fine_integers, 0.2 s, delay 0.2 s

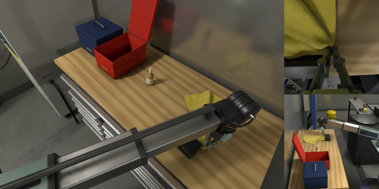R 759 -358 27, -17 1 -99, -6 -100 0, 5. Base. Camera 393 -322 624, 48 42 -77, 69 -73 3
75920,-35780,2651,-31252,919,2671,464,0,0,0

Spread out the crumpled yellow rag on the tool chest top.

75925,-35775,2592,-31250,961,2684,2779,2,-3,0
